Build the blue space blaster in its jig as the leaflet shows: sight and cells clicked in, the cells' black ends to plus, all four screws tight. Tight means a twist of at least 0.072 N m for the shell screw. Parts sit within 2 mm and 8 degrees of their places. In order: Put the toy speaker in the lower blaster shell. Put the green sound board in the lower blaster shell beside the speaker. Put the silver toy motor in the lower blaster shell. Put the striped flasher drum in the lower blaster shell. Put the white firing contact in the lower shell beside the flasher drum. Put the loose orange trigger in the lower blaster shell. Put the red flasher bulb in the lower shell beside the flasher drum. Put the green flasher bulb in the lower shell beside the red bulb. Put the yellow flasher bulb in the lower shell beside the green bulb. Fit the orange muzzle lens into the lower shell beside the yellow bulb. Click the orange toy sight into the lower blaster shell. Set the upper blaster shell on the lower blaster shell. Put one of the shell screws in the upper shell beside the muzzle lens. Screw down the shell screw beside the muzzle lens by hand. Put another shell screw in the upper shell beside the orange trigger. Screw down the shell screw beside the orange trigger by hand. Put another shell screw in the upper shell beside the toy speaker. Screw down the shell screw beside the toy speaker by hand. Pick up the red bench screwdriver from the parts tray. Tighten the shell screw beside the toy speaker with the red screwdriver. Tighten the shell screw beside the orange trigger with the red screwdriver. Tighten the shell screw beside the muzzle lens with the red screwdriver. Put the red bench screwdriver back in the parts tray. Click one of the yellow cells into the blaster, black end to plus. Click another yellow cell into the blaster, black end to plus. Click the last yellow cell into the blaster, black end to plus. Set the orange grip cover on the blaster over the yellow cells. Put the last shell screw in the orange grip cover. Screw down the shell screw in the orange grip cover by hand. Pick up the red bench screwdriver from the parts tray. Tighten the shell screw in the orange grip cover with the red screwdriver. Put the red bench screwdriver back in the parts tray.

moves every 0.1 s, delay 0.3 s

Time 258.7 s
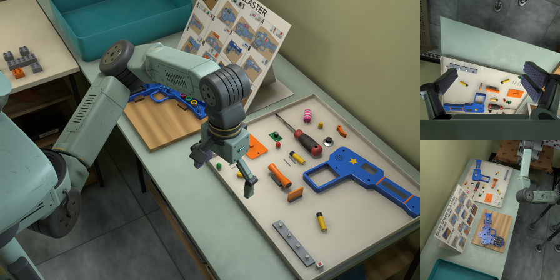C545 R505691421500600500429500570120e449663483

hold
B504501498
B516504494
B531507488
B545509483
B555511479
B559512477
B556512478
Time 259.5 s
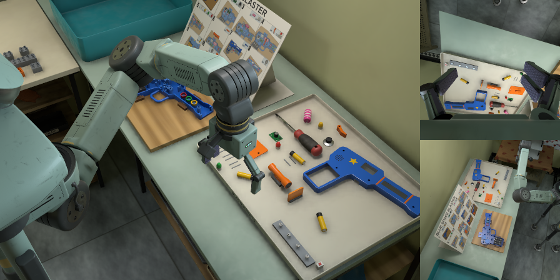C545 R511690425500600500431500572120e454663487

B549511481
B539509485
B523505491
hold
hold
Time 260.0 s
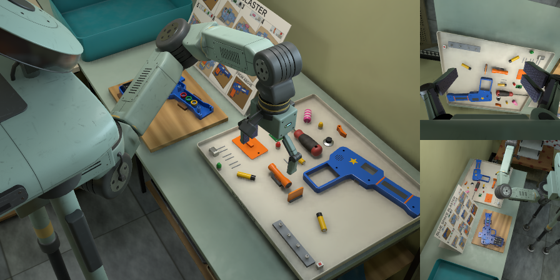C545 R530691437500600500436500577120e480663505

hold
hold
hold
hold
R505503507500500500460e494496502
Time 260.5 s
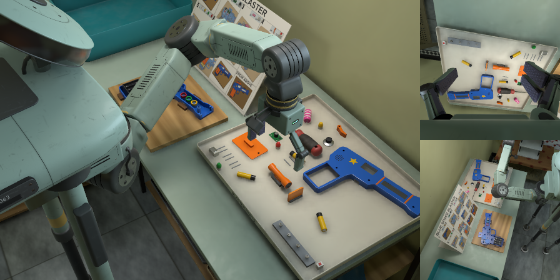C545 R534690440500600500437500578120e485663508

R513507515500499500460e488492504
R523513527500498500460e489500507
R532518538500498500460
R536522543500498500460e496512508
R537522545500497500460e493502505
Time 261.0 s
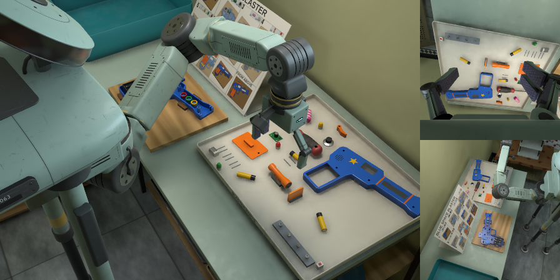C545 R537693444500600500437500577114e483661509

R538522547500497499460e497503503
R539522547501497499460
R539523546501497499460
R538524545501497499463
R536525543
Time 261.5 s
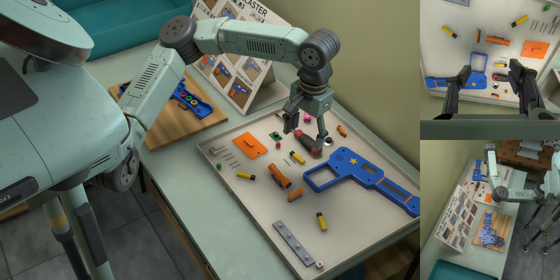C545 R556704468499600499433500574071e480665512

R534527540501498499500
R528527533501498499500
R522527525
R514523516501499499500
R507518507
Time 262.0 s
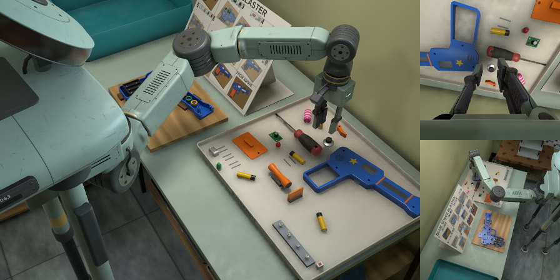C545 R574717490499600499430500571029e488673510

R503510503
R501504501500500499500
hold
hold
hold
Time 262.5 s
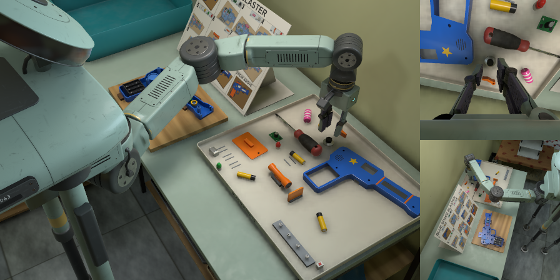C545 R579726497499600500429500570029e491678509

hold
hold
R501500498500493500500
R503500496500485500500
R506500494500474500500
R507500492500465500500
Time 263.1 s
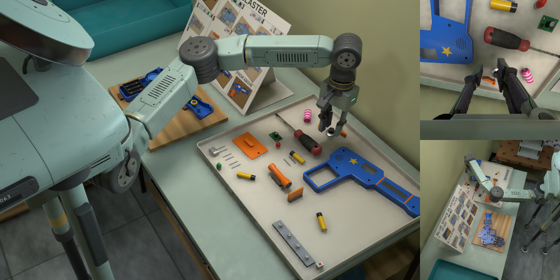C545 R579726497500600500429500570029e491678510

R508501491500461500500
R507501492500463500500
R505500495500473500500
R503500496500484500500
R502500498500492500500
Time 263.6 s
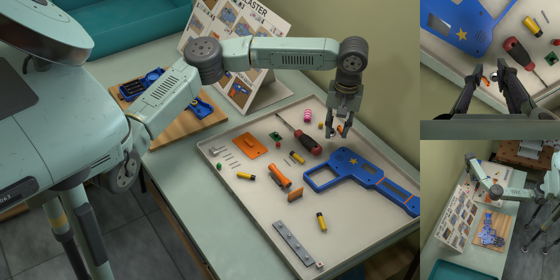C545 R582726493500600500404500529029e494677507

R501500499
hold
R500500500500500500500
hold
hold
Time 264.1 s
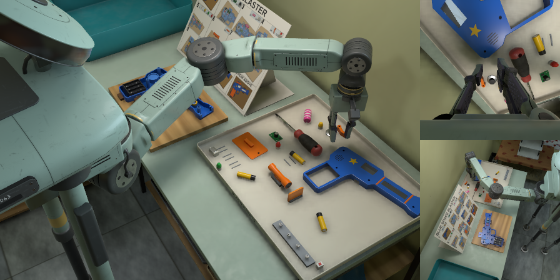C545 R584726492500600500400500500029e495677506

hold
R499500503500494500500
R499500507500486500500
R498499514500474500500
R497499518500466500500
R496499521500460500500
R497500521500459500500
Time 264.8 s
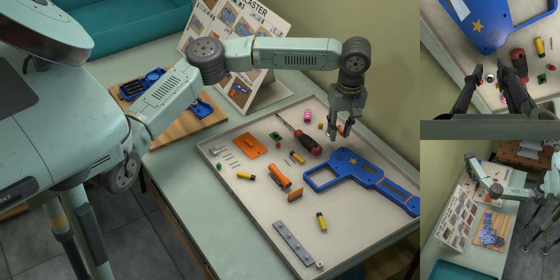C545 R584726493500600500400500490029e495677506

R497500520500461500500
R497500518500466500500
R498500512500475500500
R499500507500484500500
R499500503501493500500
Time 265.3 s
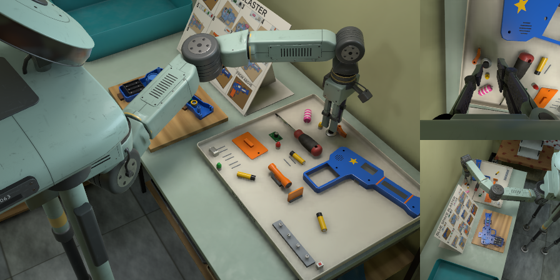C545 R582726504500600500434500425029e492675508

R500500502
R500500501500500500500
hold
hold
hold
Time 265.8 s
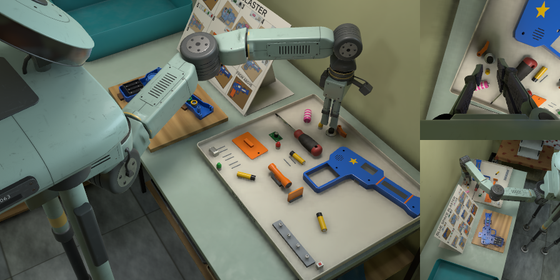C545 R581726507500600500450500413029e491675508

hold
R500505500
R500511500
R500516500
R500516500
R500514500
R500512500
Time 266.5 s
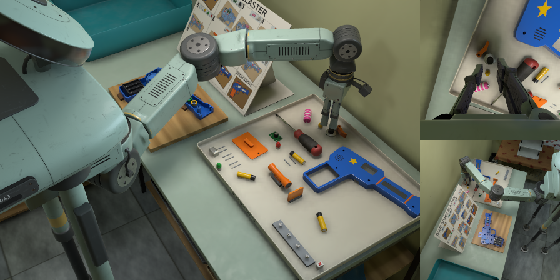C545 R581728507500600500450500413029e491676509

R500508500
R500505500
R500502500
hold
R500500500500499499478
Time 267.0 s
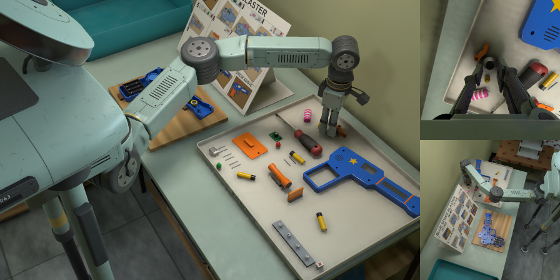C545 R581735507500600500450500413029e491679510

hold
R500500500500500500500
hold
R500500500
hold
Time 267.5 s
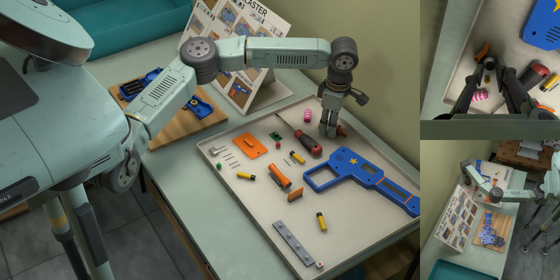C545 R581736507501600500451500413024e490679510

hold
hold
R500495500
R500488500
R500481500
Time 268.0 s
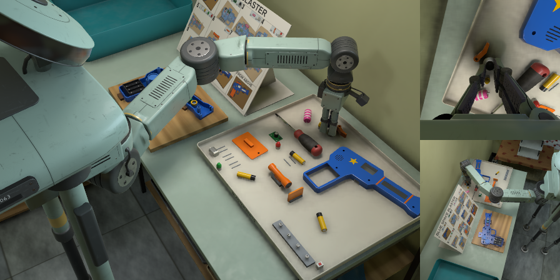C545 R581736507500600500451500413016e491679510

R500478500
R500481500
R500486500
R500494500
hold
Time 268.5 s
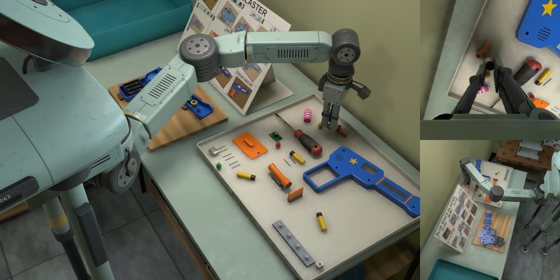C545 R581729507500600500451500413016e491676509

hold
R496491501
R490481503
R473475509
R456477514499501499500
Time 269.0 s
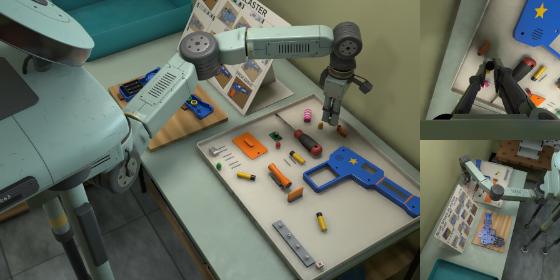C545 R581725507500600500451500413016e491674508

R443482519
R438490520499501500500
R437496520499501501500
R435498522499501500500
R436498523
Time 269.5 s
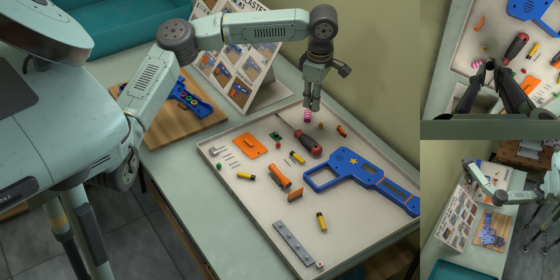C545 R564715512502600500450501414016e474668516

R437499524499501501500
R438500526
R438501529499501501500e443511500
R438501531499501501500
R441501532
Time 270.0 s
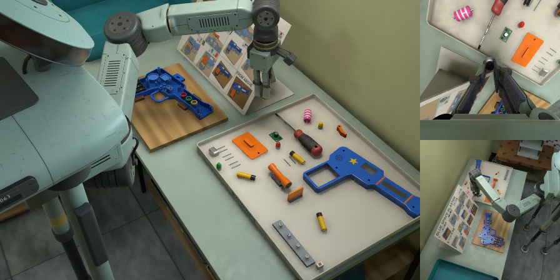C545 R531713523503600500448501414016e440668523

R441501533
R442502534500501502500e454493483
R443502534e458490481
R442501535501500501500e462497482
R442502535501500501500
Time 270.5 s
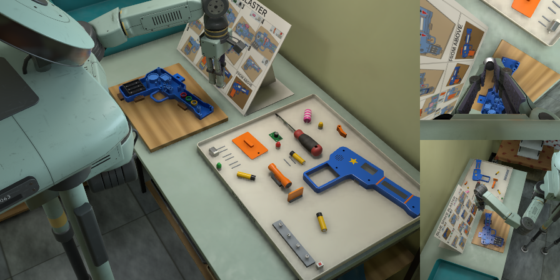C545 R499713538503600499447500415016e411673520

R443502534
R444502534e474500484
R447504532501501501500e479491483
R458508525e485493487
R470512518e489503493
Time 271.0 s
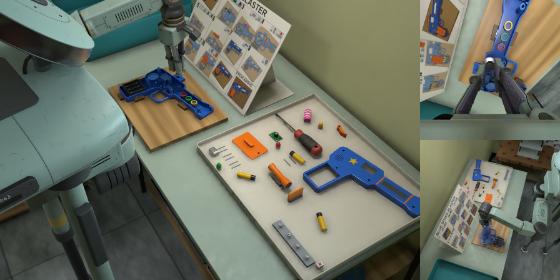C545 R469714555501600499447500415016e392673510

R483515511
R492515505
R499510501
hold
hold
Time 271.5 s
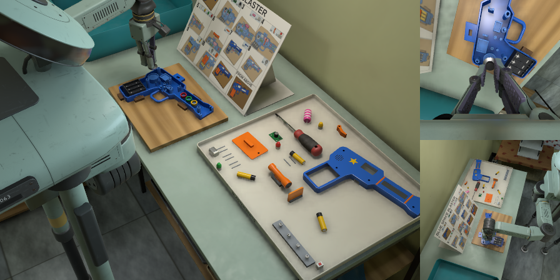C545 R449718567501600500446500416016e384673505

R500500500
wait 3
R501504500
R501509500
R501511500
R500510500
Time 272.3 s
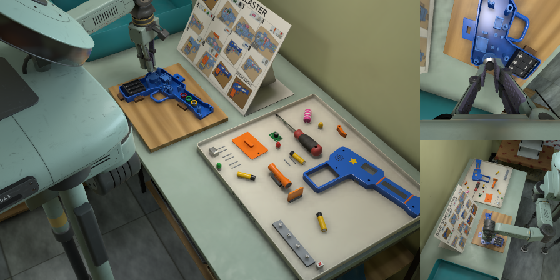C545 R448722567500600500446500416016e384674505

R500508500
R500507500
R499504501
R499502501
R499501500
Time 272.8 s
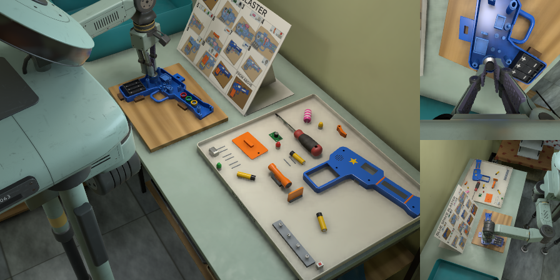C545 R448727567501600500446500416016e383676505

R500501499
R501501499
hold
R501501500
R500501501
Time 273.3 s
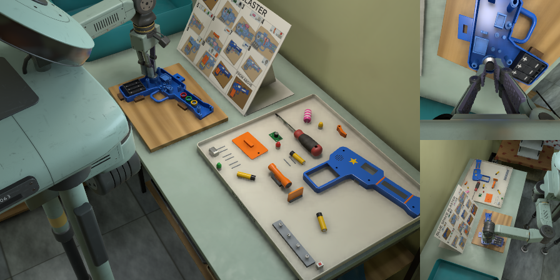C545 R448728567500600500446500416016e383677505

R500501501
R500502500
hold
hold
hold
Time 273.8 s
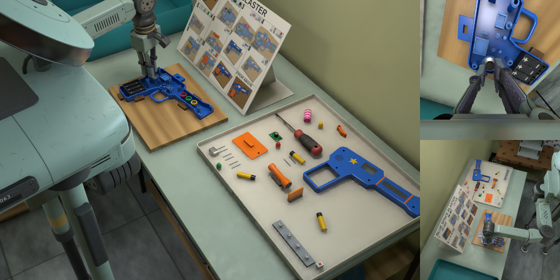C545 R448728568500600500446500416016e383677505

hold
hold
R500501499
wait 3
R499501500500500501514
R499501500500500501506
hold
hold
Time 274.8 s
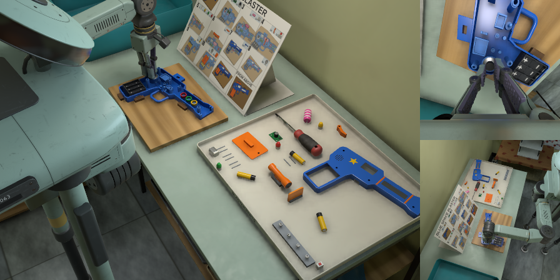C545 R448729567500600500446500416016e383677505

R500495500
R501487500
R501482500
R500482500
R500488500
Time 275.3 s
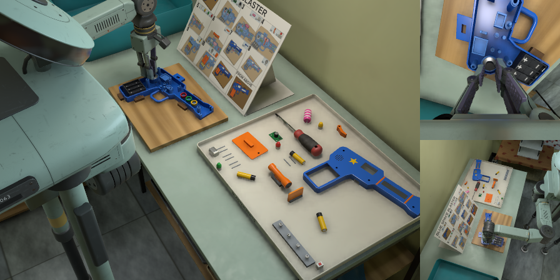C545 R448729567500600500446500416022e383677505

R500494500
hold
hold
hold
R505496497500497500505
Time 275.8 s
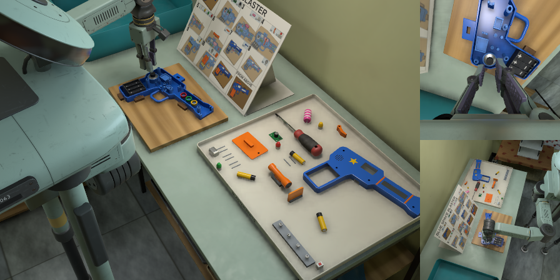C545 R448721567500600500446500416022e384673505

R512491491500494500500
R526490481500487500500
R539492473500480500497
R547495467500476500500
R551497464500474500500
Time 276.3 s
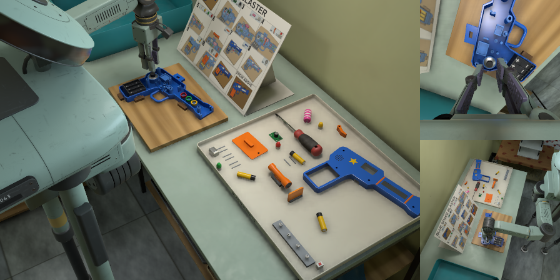C545 R452719565500600500451500413027e385672505

R551499464500474499500
R551500464500474499500
R550501465499474499500e530496514
R551500464499474499500e534500516
R551500464500474499500e537502516
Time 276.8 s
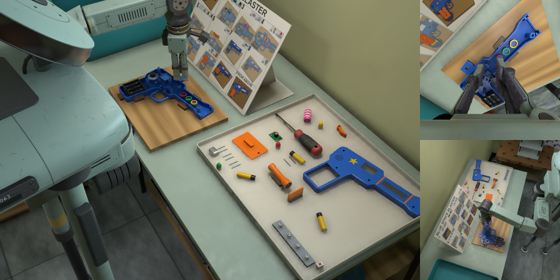C545 R477717548500600501493501400024e394665509

R551499465500474500500e540503516
R551500464500474499500e543499513
R551501464500473499500e546500511
R550501464500474500500e548502509
R550502465499474499500e550497504
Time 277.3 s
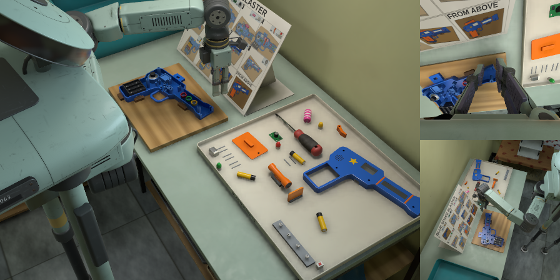C545 R504717529500600500540500408024e413663517

R549504466500475499500e550502503
R546507467500476499500e549508502
R538513473500480499500e541509500
R531517478500484499500e533506498
R519517487500490499500
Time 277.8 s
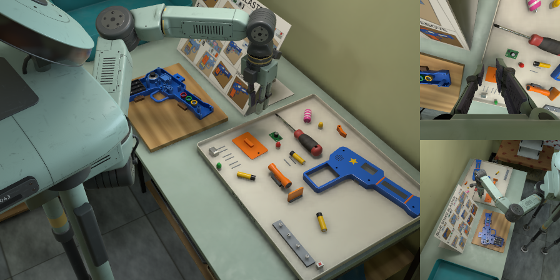C545 R531718511500600500576501436024e439663521

R509515495500495499500
R502509499
hold
hold
hold
